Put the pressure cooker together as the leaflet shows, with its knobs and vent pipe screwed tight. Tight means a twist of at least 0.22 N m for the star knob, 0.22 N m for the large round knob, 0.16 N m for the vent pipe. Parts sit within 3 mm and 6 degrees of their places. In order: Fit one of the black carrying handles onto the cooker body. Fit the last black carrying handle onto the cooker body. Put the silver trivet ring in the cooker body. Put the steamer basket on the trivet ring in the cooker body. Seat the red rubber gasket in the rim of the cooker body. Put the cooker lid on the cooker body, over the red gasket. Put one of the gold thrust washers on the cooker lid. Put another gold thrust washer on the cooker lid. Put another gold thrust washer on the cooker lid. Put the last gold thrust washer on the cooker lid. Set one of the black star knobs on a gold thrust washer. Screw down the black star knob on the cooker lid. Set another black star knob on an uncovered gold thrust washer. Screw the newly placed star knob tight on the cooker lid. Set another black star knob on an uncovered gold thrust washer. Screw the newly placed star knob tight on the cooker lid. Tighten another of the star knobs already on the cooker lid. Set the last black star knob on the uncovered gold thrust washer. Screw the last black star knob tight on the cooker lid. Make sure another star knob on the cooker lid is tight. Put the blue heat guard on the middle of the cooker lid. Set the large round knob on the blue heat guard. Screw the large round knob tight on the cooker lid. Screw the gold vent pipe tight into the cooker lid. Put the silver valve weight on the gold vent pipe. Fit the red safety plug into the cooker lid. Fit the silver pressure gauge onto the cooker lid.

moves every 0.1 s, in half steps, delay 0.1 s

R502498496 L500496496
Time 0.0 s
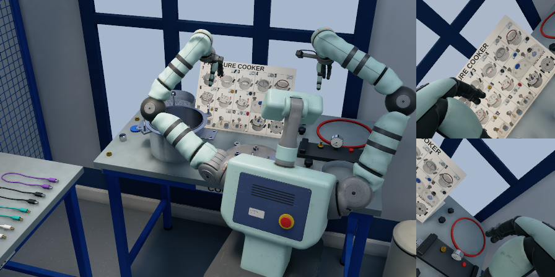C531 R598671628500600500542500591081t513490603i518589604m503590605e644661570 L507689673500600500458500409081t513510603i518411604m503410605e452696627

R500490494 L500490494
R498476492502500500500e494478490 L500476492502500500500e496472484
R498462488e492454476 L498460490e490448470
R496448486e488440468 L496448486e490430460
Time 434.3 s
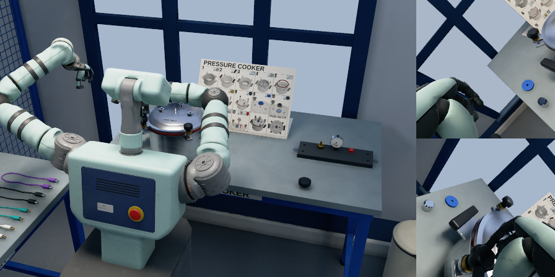C531 R439721651500600499531501595018t513518590i514560591m506537554e506679606 L384694670500600500469500405028t513489591i513433592m506463562e327678600

R499494498504574499500i500501500
Rt500498500i500502500
R505496496502506499500t500497500i500502500
R505496496t500497500
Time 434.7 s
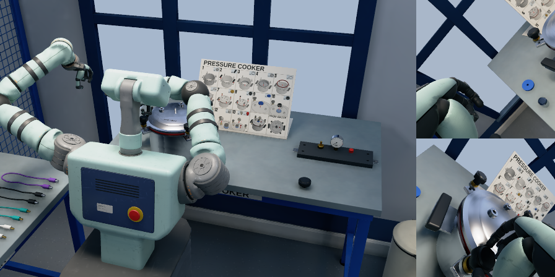C531 R438721651500600500568500574021t513516591i514563592m506537555e491670602 L383694670500600500469500405028t513489591i513433592m506463562e327679601

Rt500497500
R501496498500498500500t500499500i499501500
R501498498500464500500m500500504e539532519
R501500498500418500500t500501500m500500505
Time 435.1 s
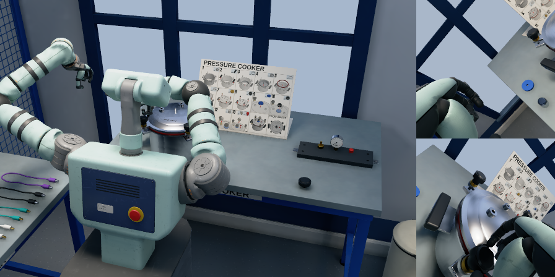C531 R439720651501600500564500577025t513513591i513564592m506537555e491670602 L383694670500600500469500405028t513489591i513433592m506463562e327679601

R503498497500396500500m500500505
R504498499500392500500m500500503
R502498499501392502500m500500502
R499498498501392502500
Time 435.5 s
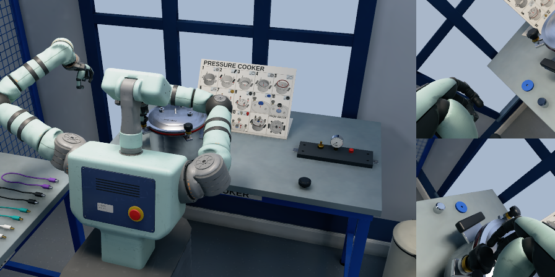C531 R439720651501600500493500600024t513514591i513564592m506537561e510686608 L384693670500600500469500405028t513489591i513433592m506463562e327678600

R501496498500390500500
R501498498500390500500m500500501e515578500
R501498498501392502500
R501498498499392502500
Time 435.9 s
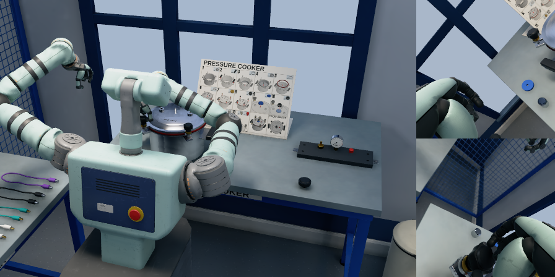C531 R439721651501600500422501562024t513514591i513564592m506536562e518704608 L383694670500600500469500405028t513489591i513433592m506463562e327678600

R501496498499390502500
R499498498500392500500t500501500i500498500
R499498496502392499500t501505500i501495500
R501496496500394500500i501495500
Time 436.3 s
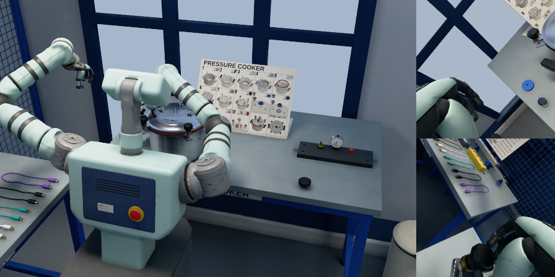C531 R439721651500600500401500484023t513514591i513563592m506537562e509707610 L384693670500600500469500405028t513489591i513433592m506463562e327679600

R501496496501430502500t501502500i501495500
Rt499500500i500497499
R505498496501532498500t499503499i501496498m500500498
R505498496501582496500t499507498i501493497m500500497e571548501
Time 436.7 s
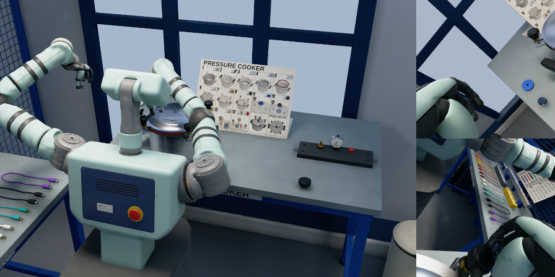C531 R438720651499600499414499448020t514515591i514560592m506537562e496700610 L383694670500600500469500405028t513489591i513433592m506463562e327679600

R505496496501604498500t500507498
R503496497502610501500t501508498i501491497m500500497
R503496497501610502500
R501496498501610502500m500500497e544484493
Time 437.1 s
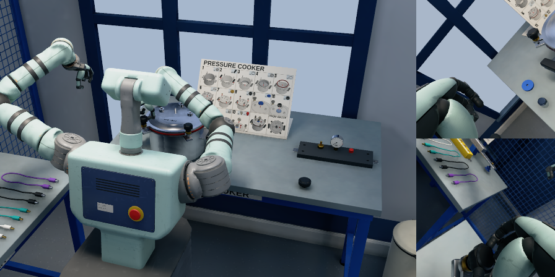C531 R439721651501600500403501523018t513517590i514560592m506537559e512708609 L384694670500600500469500405028t513489591i513433592m506463562e327678600

R501498498501608502500
R501496496501608502500
R501496496502610499500t502508498m500500497
R501498496502610499500
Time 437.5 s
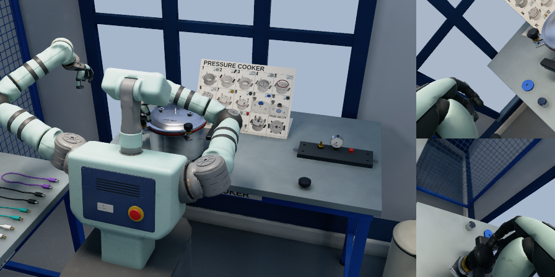C531 R439721651500600499451501587018t513517591i514560592m506537556e519700608 L384694670500600500469500405028t513489591i513433592m506463562e327678600

R501496496502610499500
R501496496502610499500t501506498i501492497m500501499
R501496496502610499500t500503499i500497499m500501500e401420482
R501496498502608499500t500499500i500500501m500500501
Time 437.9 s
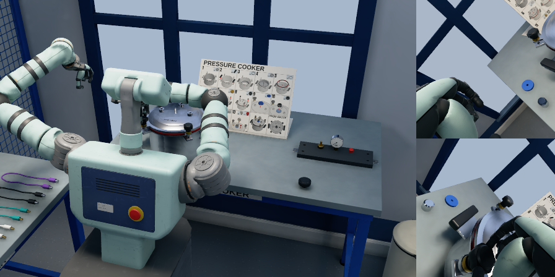C531 R439721651500600499531501595019t513518591i514560592m506537554e506680607 L384694670500600500469500405028t513489591i513433592m506463562e327678600

R501494498504572499500i500501500
Rt500498500i500502500
R504498499500470500500t500497500i500502499
R504498499500420500500t500497500i500502500e577558527
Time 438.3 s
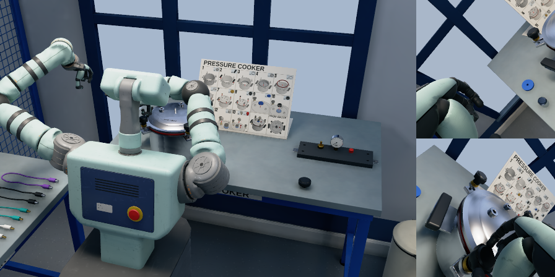C531 R438721651500600500564500577021t513516591i514563592m506537555e492670603 L383694670500600500469500405028t513489591i513433592m506463562e327678600

R503498497500396500500i500502500m500500501
R503496497501392502500m500499504
R501498498501392502500m500500505
R499498498500392500500t500501500m500500505
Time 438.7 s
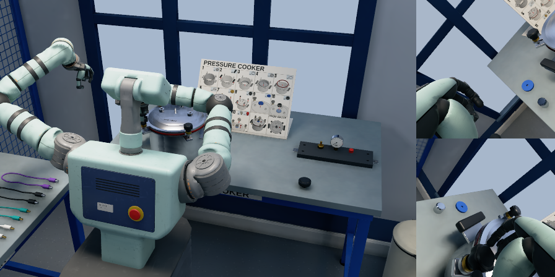C531 R439721651500600500493500600025t513513591i514565592m506536557e510685608 L384693670500600500469500405028t513489591i513433592m506463562e327678600

R499498498500390500500m500500504e536592502
R501498498501390502500
R502498499501392502500
R501496498501392502500
